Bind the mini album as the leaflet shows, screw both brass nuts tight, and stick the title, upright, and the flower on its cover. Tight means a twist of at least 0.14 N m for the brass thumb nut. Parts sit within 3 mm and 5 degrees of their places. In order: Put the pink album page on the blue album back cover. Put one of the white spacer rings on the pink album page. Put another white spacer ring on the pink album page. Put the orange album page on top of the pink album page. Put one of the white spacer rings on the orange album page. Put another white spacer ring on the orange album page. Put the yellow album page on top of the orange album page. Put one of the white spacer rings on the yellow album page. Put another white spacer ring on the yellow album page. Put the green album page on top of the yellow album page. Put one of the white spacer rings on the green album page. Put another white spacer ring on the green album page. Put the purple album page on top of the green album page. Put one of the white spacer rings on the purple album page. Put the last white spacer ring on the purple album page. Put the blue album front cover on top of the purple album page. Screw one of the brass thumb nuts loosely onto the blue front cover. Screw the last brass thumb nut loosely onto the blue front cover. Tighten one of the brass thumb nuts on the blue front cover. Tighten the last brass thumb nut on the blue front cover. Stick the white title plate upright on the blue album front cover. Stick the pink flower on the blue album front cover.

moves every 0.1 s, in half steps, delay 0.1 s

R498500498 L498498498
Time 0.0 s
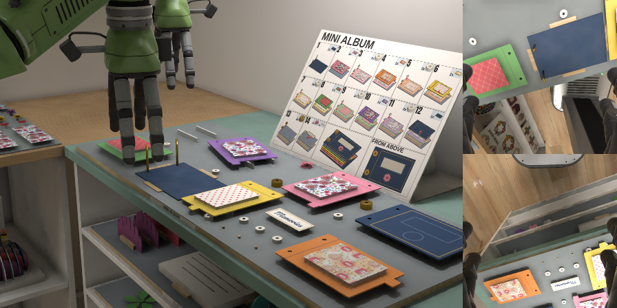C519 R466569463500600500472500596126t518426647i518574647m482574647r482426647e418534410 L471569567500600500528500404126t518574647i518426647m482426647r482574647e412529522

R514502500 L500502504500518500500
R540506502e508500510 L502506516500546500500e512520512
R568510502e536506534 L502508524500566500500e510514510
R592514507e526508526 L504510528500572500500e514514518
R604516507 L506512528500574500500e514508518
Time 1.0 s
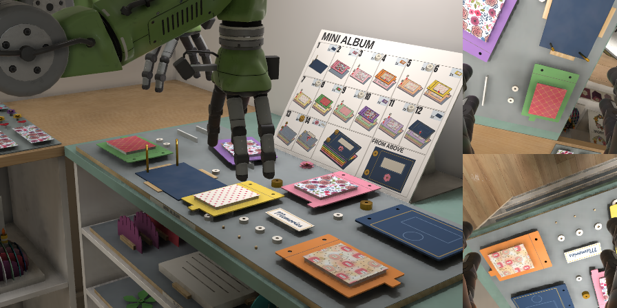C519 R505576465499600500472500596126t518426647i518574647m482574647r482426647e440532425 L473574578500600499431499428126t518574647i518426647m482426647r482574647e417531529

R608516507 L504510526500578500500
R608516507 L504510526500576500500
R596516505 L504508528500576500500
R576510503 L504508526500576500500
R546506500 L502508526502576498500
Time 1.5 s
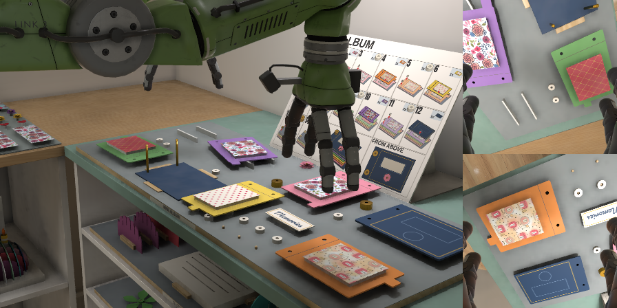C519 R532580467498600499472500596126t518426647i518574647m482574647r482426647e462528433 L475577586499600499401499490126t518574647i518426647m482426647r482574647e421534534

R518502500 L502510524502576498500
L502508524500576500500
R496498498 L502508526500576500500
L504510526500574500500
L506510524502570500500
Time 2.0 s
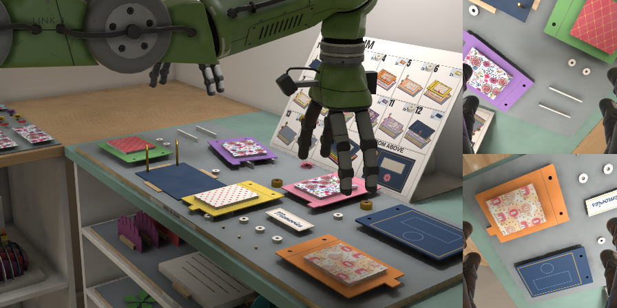C519 R537581467500600500472500596126t518426647i518574647m482574647r482426647e467527434 L476580593500600499417500556126t518574647i518426647m482426647r482574647e424538539

L504506516502552498500
L500500506502524498500
hold
hold
hold
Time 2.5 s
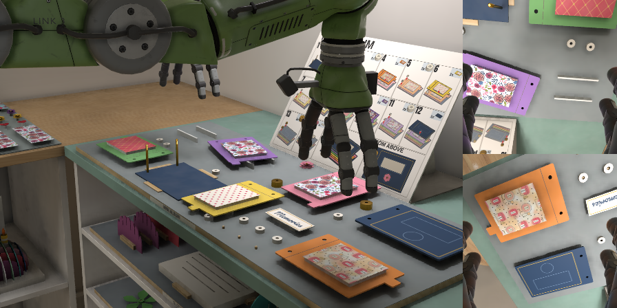C519 R537581467500600500472500596126t518426647i518574647m482574647r482426647e467527434 L477581596500600500438500578126t518574647i518426647m482426647r482574647e426539542

hold
hold
Re504532502 L498496496
R498498496
hold
Re502514500 L498498496
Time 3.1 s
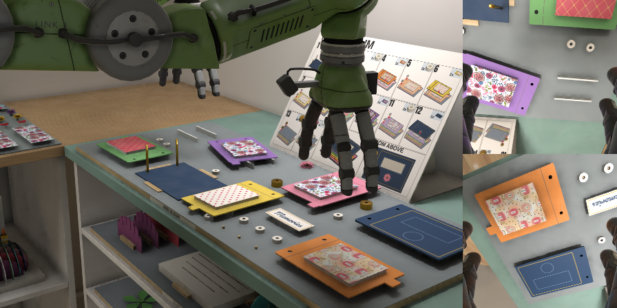C519 R537581467500600500472500596126t518426647i518574647m482574647r482426647e467529434 L477581596500600500438500578126t518574647i518426647m482426647r482574647e425540542

Re504516502 Le502498500
hold
hold
B501500502
B506502511
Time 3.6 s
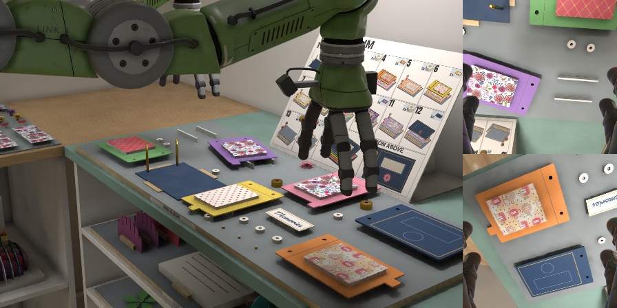C519 R537581467500600500472500596126t518426647i518574647m482574647r482426647e468532434 L477581596500600500438500578126t518574647i518426647m482426647r482574647e425539542

B514504526
B524507543
B531509557
B536511565
B536512567
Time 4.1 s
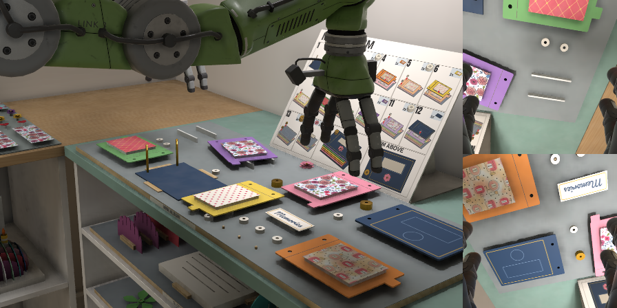C519 R542581488500600501461500592126t518426647i518574647m482574647r482426647e477531449 L467580610500600501429500571126t518574647i518426647m482426647r482574647e423539551

B534511563
B529509554
B521506540
B512504523
hold
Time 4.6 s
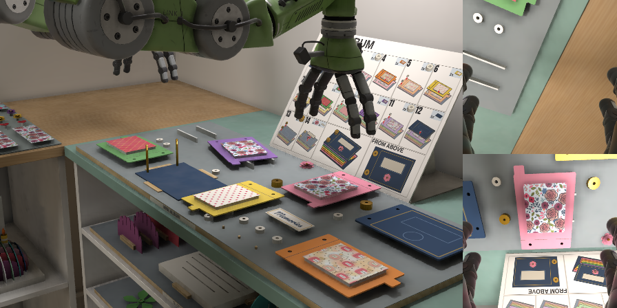C519 R545581532500600500443500582126t518426647i518574647m482574647r482426647e490532478 L447582635500600500416500554126t518574647i518426647m482426647r482574647e415539566

hold
hold
R500500498
hold
hold
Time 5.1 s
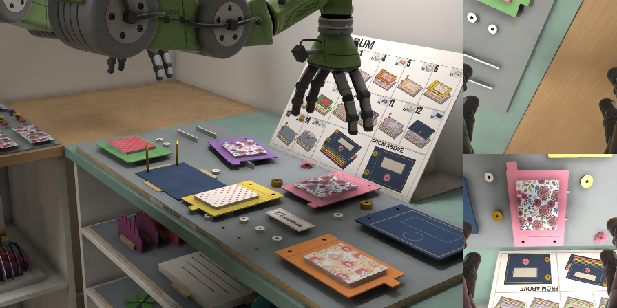C519 R545581533500600500442500581126t518426647i518574647m482574647r482426647e490532480 L445580635500600500415500553126t518574647i518426647m482426647r482574647e415539567

hold
hold
L498496494500500500500
hold
L500496498
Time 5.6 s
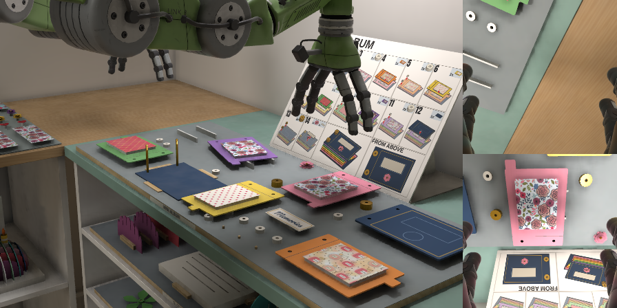C519 R545581534500600500442500581126t518426647i518574647m482574647r482426647e490532480 L445581635500600500415500553126t518574647i518426647m482426647r482574647e415539567

R500490498e502488502 L500488500e502490502
R500474498e502474502 L500474498e502476502
R498464498e502466502 L500464496e502468500
R498470496e502472502 L498470496e502472500
L498484496
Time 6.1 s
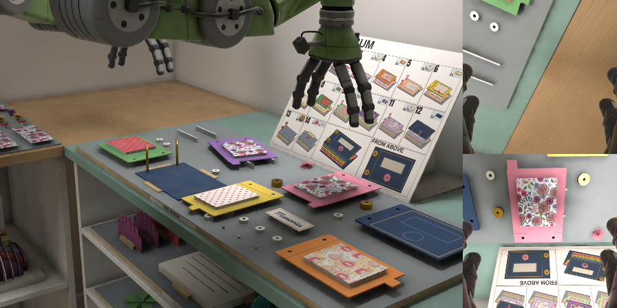C519 R545577534500600500442500581126t518426647i518574647m482574647r482426647e490527480 L445577635500600500415500553126t518574647i518426647m482426647r482574647e415535567

R500496496
hold
hold
hold
R498516498 L498516496
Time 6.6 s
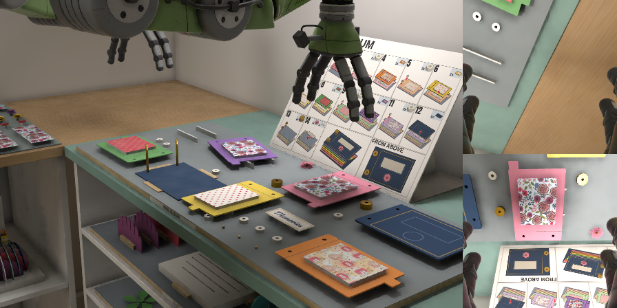C519 R545575534500600500442500581126t518426647i518574647m482574647r482426647e491526480 L445575635500600500415500553126t518574647i518426647m482426647r482574647e415533567

R498536496 L498536496
R498556496 L500554496
R500564498 L500564498
R500570498 L500570498
R500568498 L500568498
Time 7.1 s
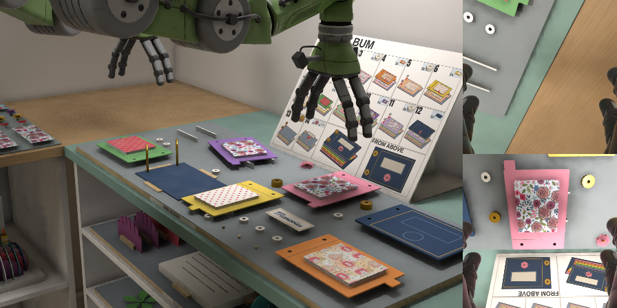C519 R545586533500600500442500581126t518426647i518574647m482574647r482426647e490531480 L445586635500600499415500553126t518574647i518426647m482426647r482574647e415538566

R498560496 L500558496
R498544496 L498544496
R498524496 L498522496
L498506498
L500498498
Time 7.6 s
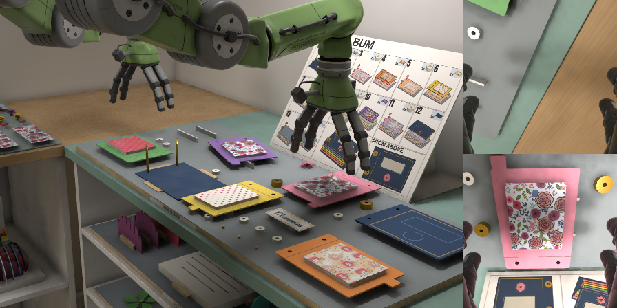C519 R545599533500600500442500581126t518426647i518574647m482574647r482426647e490536479 L445600635500600499415500553126t518574647i518426647m482426647r482574647e414543565

hold
hold
hold
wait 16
R500518496t500503500i500497500m500497500r500503500
R502538494500502498500t500508500i500492500m500492500r500508500
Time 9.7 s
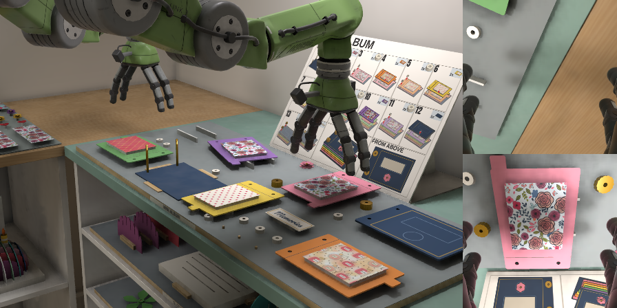C519 R545600533500600500442500581126t518426647i518574647m482574647r482426647e490536479 L445600635500600500415500553126t518574647i518426647m482426647r482574647e414543565

R502548492t500506501i500497501m500497501r500503501
R502544492502502498500t500506502i500491503m500491503r500509503
R500536494t500501499i500498499m500498499r500502499
R500530496t500501499i500498499m500498499r500502499
R500516498t500501499i500501498m500501498r500499498
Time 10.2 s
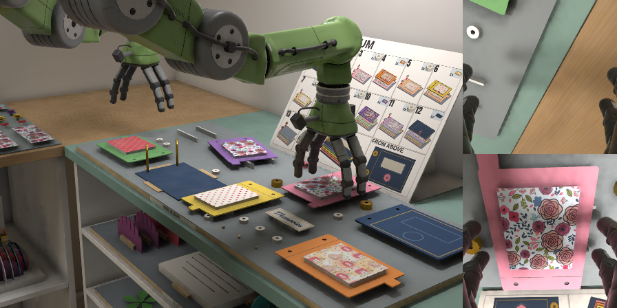C519 R545611532501600500443500582114t518434647i518564648m482564648r482436648e490539479 L445600635500600500415500553126t518574647i518426647m482426647r482574647e414543565

Ri500499500m500499500r500501500
Rt500507501i500489502m500489502r500511502
Rt500501500i500499500m500499500r500501500
Rt500505501i500493501m500493501r500507501
Rt500504501i500494501m500494501r500506501
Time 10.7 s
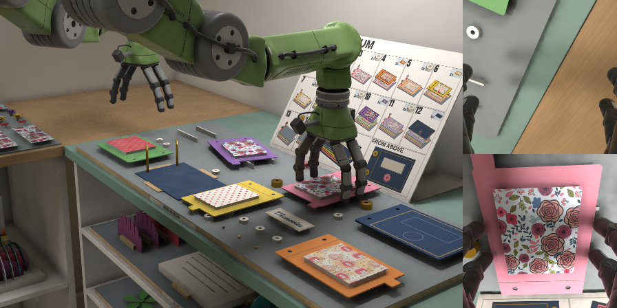C519 R546612533501600500443500582107t518438647i518561648m482561648r482439648e490539479 L445600635500600500415500553126t518574647i518426647m482426647r482574647e414543565

Rt500505501i500492501m500492501r500508501
Rt500504500
Rt500504500
Rt500505500i500493500m500494500r500506500
Ri500493500m500493500r500507500
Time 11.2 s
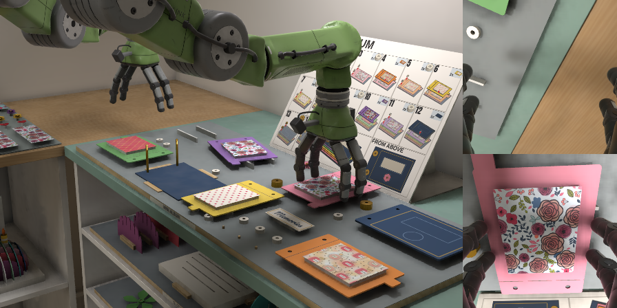C519 R546612533501600501443500582101t518442648i518558648m482558648r482442648e490539479 L445600635500600500415500553126t518574647i518426647m482426647r482574647e414543565

Rt500505500i500493500m500493500r500507500
Rt500506500i500491500m500492500r500508500
R498496496t500507500i500490500m500490500r500509500
R498488496t500508500i500488500m500490500r500510500
R500482498t500507500i500489500m500489500r500512500
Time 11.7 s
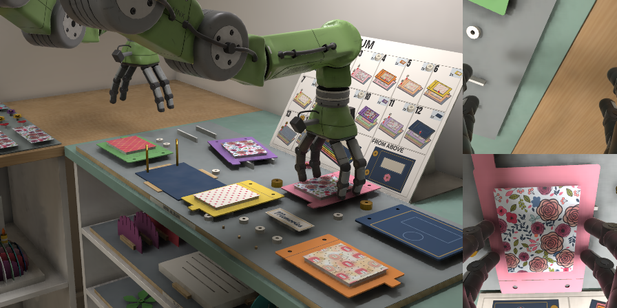C519 R545612532501600501443500582087t518448648i518551648m482552648r482447648e490539479 L445600635500600500415500553126t518574647i518426647m482426647r482574647e414543565

R500480498t500507500i500488500m500488500r500514500
Rt500505500i500487500m500487500r500516500
R498494498t500505500i500486500m500485500r500518500
Rt500506500i500484500m500484500r500520500
Rt500507500i500483500m500483500r500521500
R498496498m500483499
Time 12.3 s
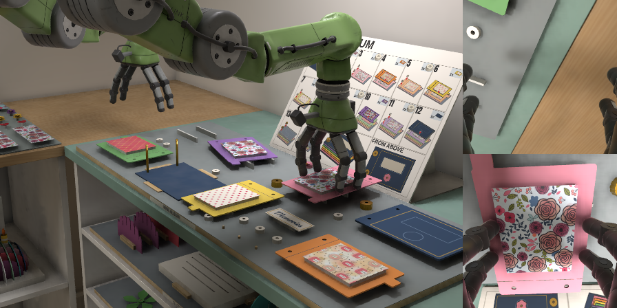C519 R545609533501600500443500582081t518453648i518550648m482550648r482446647e489539478 L445600635500600500415500553126t518574647i518426647m482426647r482574647e414543565

R482480500i500483499
R464462502498500500500
R448450506
R436446508496496502500
R430458510496474502500
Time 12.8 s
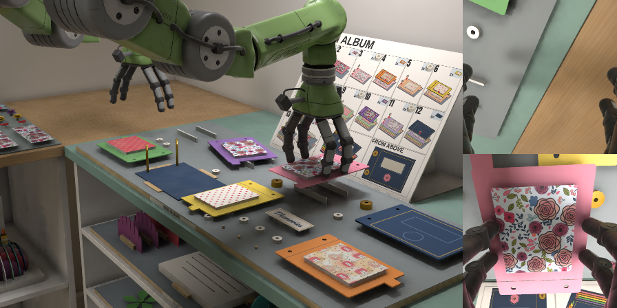C519 R537601534501600500443501582080t518453648i518549648m482550648r482445647e485539477 L445600635500600500415500553126t518574647i518426647m482426647r482574647e414543565

R428474510498452502500e466490494 Le502500502
R426488510498436502500
R422494509498428502500i500492500
R420498509500424504500
R422500509500424504500
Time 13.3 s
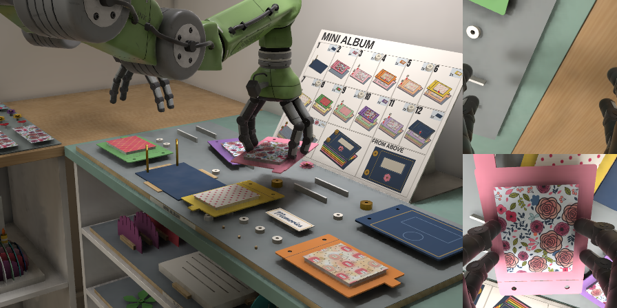C519 R518596537501600498410502544071t518455648i518541648m482551647r482447648e475538474 L445600635500600500415500553126t518574647i518426647m482426647r482574647e414543565

R422500509500426502500
R422498509500426502500
R422498511500426502500
R422500511500426502500
R422502509500430502500
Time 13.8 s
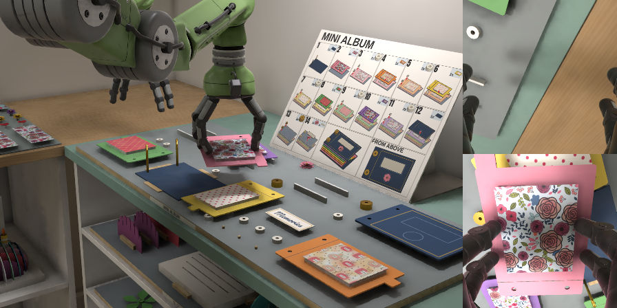C519 R497596541501600499403501476071t518455648i518541648m482551647r482447648e466539471 L445600635500600500415500553126t518574647i518426647m482426647r482574647e414543565

R422504509498440502500
R430506508500464502500
R442508506
R466506502500498502500
hold
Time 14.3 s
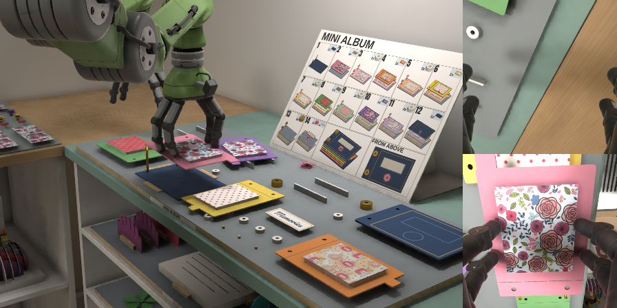C519 R479597544501600498417500444070t518455648i518541648m482551647r482447648e460539470 L445600635500600500415500553126t518574647i518426647m482426647r482574647e414543565

hold
hold
R492498512498500498500
R482498524496500496500t500499500i500501500m500485500r500517500
R478498532496500496500t500494500i500506500m500491500r500512500
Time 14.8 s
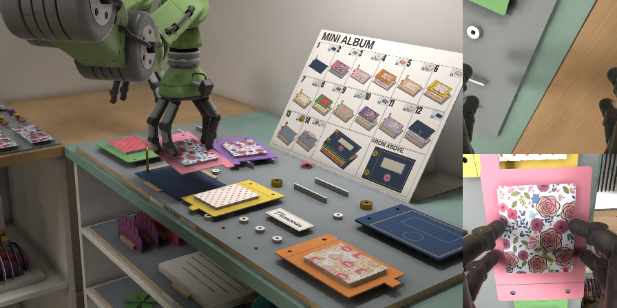C519 R478598546501600497418499443061t518459648i518536648m482551647r482447648e460539471 L445600635500600500415500553126t518574647i518426647m482426647r482574647e414543565

R480500528496500496500t500492500i500510500m500495500r500508500
R488498518t500491500i500512500m500498500r500505500
R496498504498500498500t500499499i500506499m500494499r500508499
Rm500493499r500508499
Ri500500499m500491499r500509499
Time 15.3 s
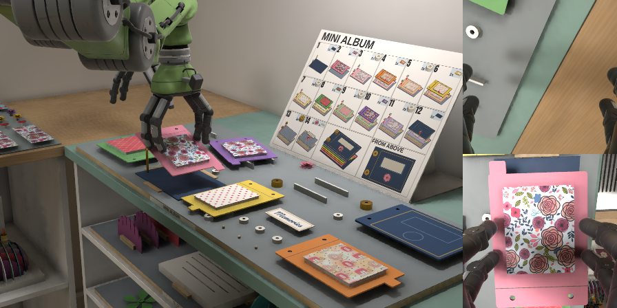C519 R474598551504600493417499444079t518451647i518546647m482553647r482448647e459537478 L445600635500600500415500553126t518574647i518426647m482426647r482574647e414543565

Rm500490500r500510499
Rm500488500r500512499
Rm500487499r500513499
Rm500486500r500514500
Rm500485500r500515500
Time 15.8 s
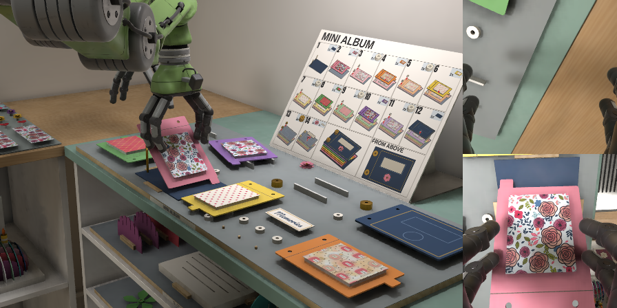C519 R474598551504600493417499444077t518453647i518546647m482553646r482448646e459537478 L445600635500600500415500553126t518574647i518426647m482426647r482574647e414543565

R500502496m500483500r500516500
R500508496m500482500r500518500
R498510496m500481500r500519500
R498510498m500480499r500520500
R500508498m500479499r500521499
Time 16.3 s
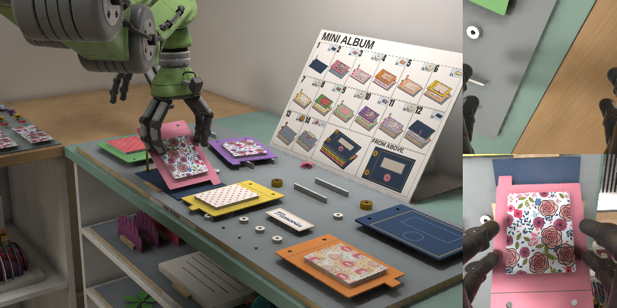C519 R474599551504600494418499443077t518453647i518546647m482553646r482448646e459538478 L445600635500600500415500553126t518574647i518426647m482426647r482574647e414543565

R500504498m500478499r500522499
Rm500476499r500523499
Rm500475499r500524499
Rm500474499r500526499
R500508496m500473498r500527499
R500526496m500472498r500528498
R500542498m500471498r500529498
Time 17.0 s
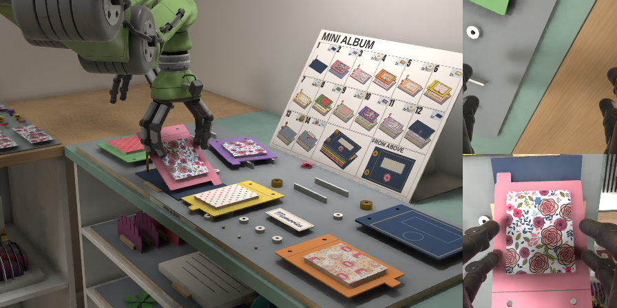C519 R474601551504600494417499444077t518453647i518546647m482552646r482448646e459538478 L445600635500600500415500553126t518574647i518426647m482426647r482574647e414543565

R500548498m500470497r500530497
R498552494m500468497r500531497
R498544498m500467497
R500524498502500500500m500466496r500533497
Rm500465496r500534496
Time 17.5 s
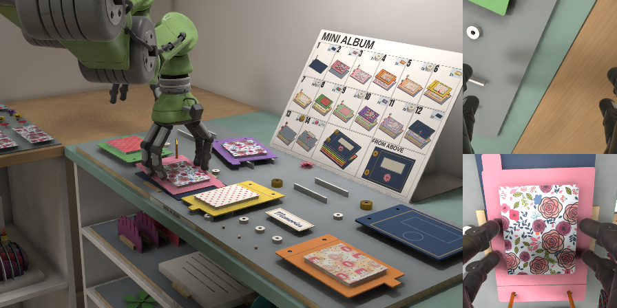C519 R474612551504600493417499444077t518453647i518546647m482553646r482448646e459542479 L445600635500600500415500553126t518574647i518426647m482426647r482574647e414543565

R498500496m500464496r500535496
Rm500463495r500536496
Rm500462495r500537495
Rm500461494r500538495
Rm500460494r500539494
Rm500459493r500540494
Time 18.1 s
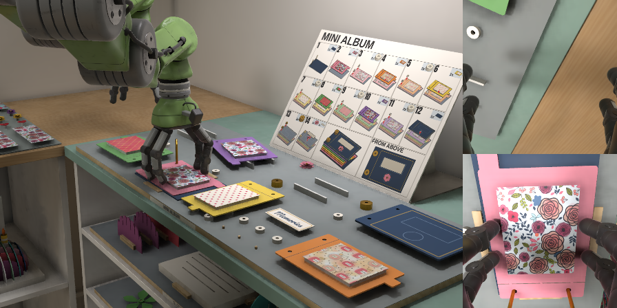C519 R474614551504600494417500444077t518453647i518546647m482552646r482448646e459543478 L445600635500600500415500553126t518574647i518426647m482426647r482574647e414543565

Rm500458493r500541494
Rm500457493r500542493
Rr500543493
Rm500456492r500544492
Rm500455492r500545492
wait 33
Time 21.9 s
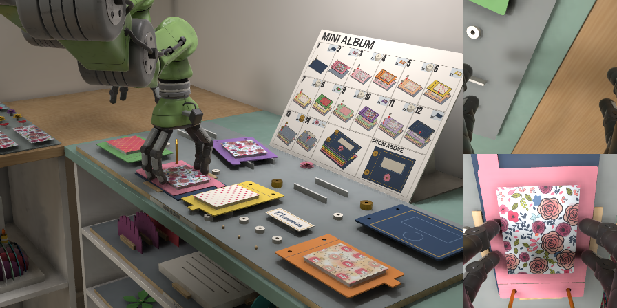C519 R474614551504600494417500444077t518453647i518546647m482552646r482448646e459543478 L445600635500600500415500553126t518574647i518426647m482426647r482574647e414543565

hold
hold
hold
Rt500495500i500505500m500459494r500541494 L506484488t500498500i500502500m500502500r500498500
Rt500490500i500510500m500464497r500536497 L516474476t500493500i500507500m500507500r500493500
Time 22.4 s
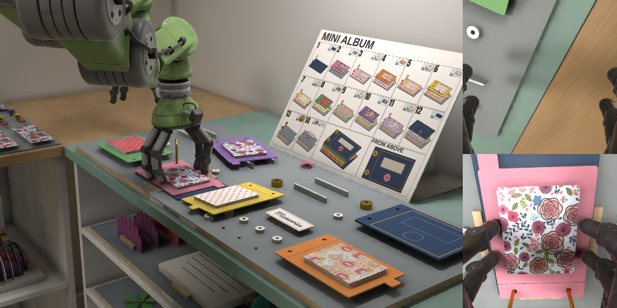C519 R474614551504600494417500444077t518453647i518546647m482552646r482448646e459543478 L445600635500600500415500553126t518574647i518426647m482426647r482574647e414543565

Rt500485500i500515500m500470501r500530501 L532476454t500488500i500512500m500512500r500488500
Rt500487500i500513500m500472502r500527502 L542486440t500489500i500511500m500511500r500489500
Rm500475502r500525502 L530494456500502500500t500491500i500511500m500511500r500489500
Rt500497500m500477501r500523501e500514502 L512498482t500494500i500511500m500511500r500489500e504498494
Rm500480501r500520501e500524500 Lt500495500i500511500m500511500r500489500e500498500
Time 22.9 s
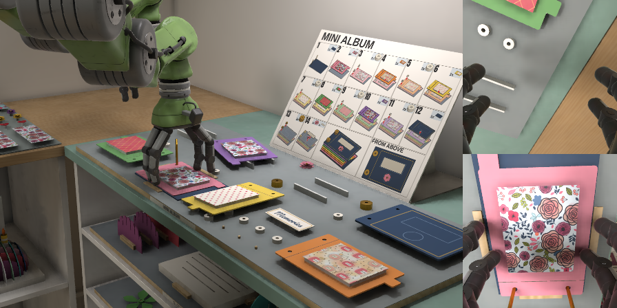C519 R474613551504600494417500444109t518437647i518562647m482552649r482448649e459543478 L453595625500600501416499554105t518560647i518440647m482440647r482560647e415544558

Rm500482500r500518500e500524500 L500500498t500495500i500511500m500511500r500489500e502496504
R500484498m500485500r500515500 L516504476t500494499i500511497m500511497r500489497e502504488
R500460496m500487500r500513500 L538512446t500493499i500511493m500511493r500489493e506514470
R502434494m500490500r500510500e502486500 L550526430t500492500i500512488m500512488r500488488
R506420488m500492499r500508499e502484498 L550540432t500491497i500512486m500512486r500487486
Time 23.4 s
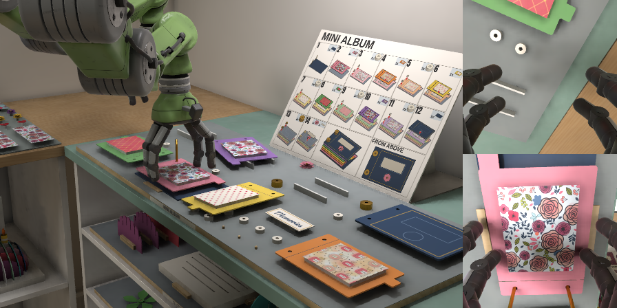C519 R474610551504600494417500444111t518436647i518563647m482552650r482448650e459545478 L457597621500600500416500554078t518551646i518457644m482457644r482543644e416545555

R522432466m500494499r500506499 L538544446t500491494i500511490m500511490r500489490
R544456436m500497499r500503499 L524540464t500491491i500511495m500511495r500489495
R561480414500500502500m500499499r500501499 L512526480t500490489i500510499m500510499r500490499
R567492404m500501499r500499499 L506510490t500488490i500505500m500505500r500495500
R567498402m500511499r500489499 Lt500490493i500505500m500505500r500495500
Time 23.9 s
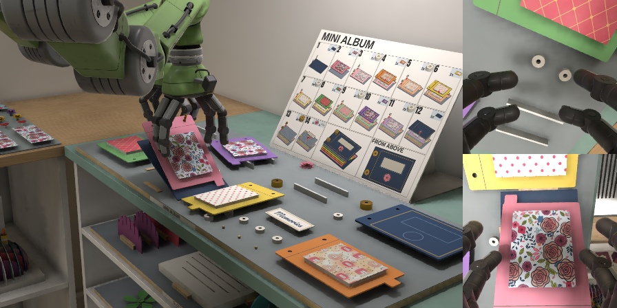C519 R482596539503600495418500443111t518436647i518563647m482550649r482450649e460544468 L465607609500600500416500554046t518537637i518475631m482475631r482525631e417549549

R565500402500500500500m500512499r500488499 Lt500492497i500504500m500504500r500497500
R565500404m500510499r500490499 Lt500493499
R567500404500500500500 Lt500494500r500498500
R567500404500500500500r500497499
R567502404500500500500 Lt500501499i500502499m500502499r500498499
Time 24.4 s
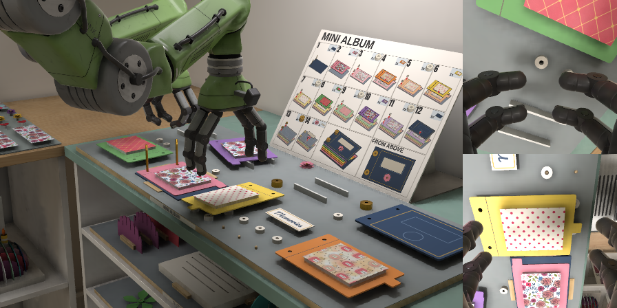C519 R500595515502600497418500443111t518436647i518563647m482562647r482438647e458545452 L466607608500600500416500554027t518523631i518480631m482480631r482520631e417549549

R573500408500500500500 Lt500499499i500505498m500505498r500495498
R581500415500500500500 Lt500498500i500499500m500499500r500500499
R585500417500500500500 Lr500501500
R589500419 Li500497501m500497501
R577500413500500500500
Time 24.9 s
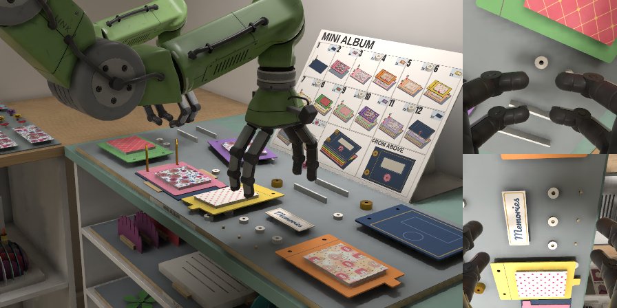C519 R519596492500600499418500443111t518436647i518563647m482563647r482436647e458544447 L466607608500600500416500554023t518520630i518482630m482482630r482518630e417549549

R561500400 Lr500501501
R547504390502500498500
R543510390
R539516406
R534518432498500500500
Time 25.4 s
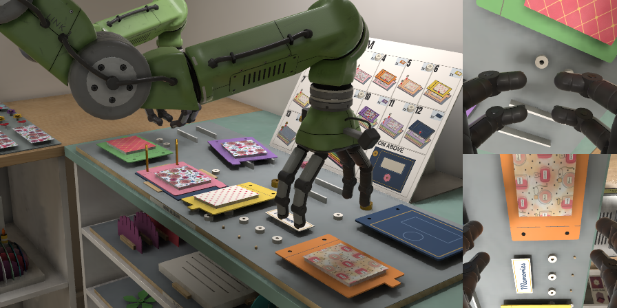C519 R535597466500600501418501443111t518436647i518563647m482563647r482436647e461544445 L466607608500600500416500554023t518520631i518480631m482480631r482520631e417549549

R522514460
hold
R500500496
hold
hold
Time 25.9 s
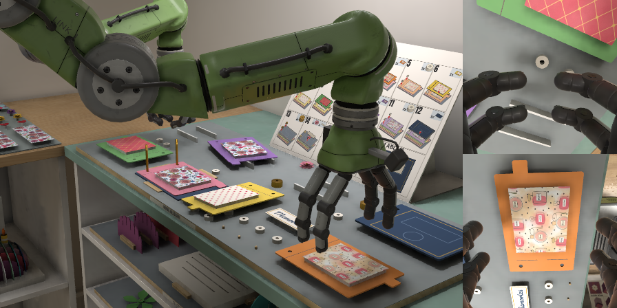C519 R540600457500600501418500443111t518436647i518563647m482563647r482436647e464544445 L466607608500600500416500554023t518520631i518480631m482480631r482520631e417549549

hold
L498498500
hold
hold
hold
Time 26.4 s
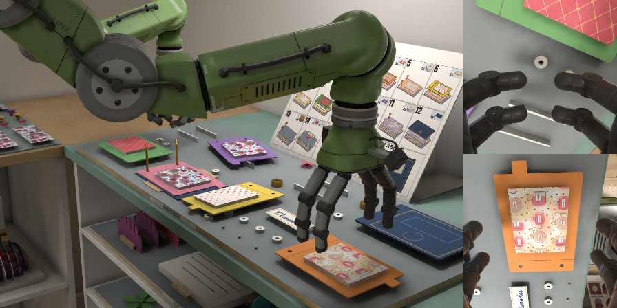C519 R540600457500600500418500443111t518436647i518563647m482563647r482436647e464544445 L466607608500600500416500554023t518520631i518480631m482480631r482520631e417549549

L498516500
L498532500
L498538500
L498534500
L498532498
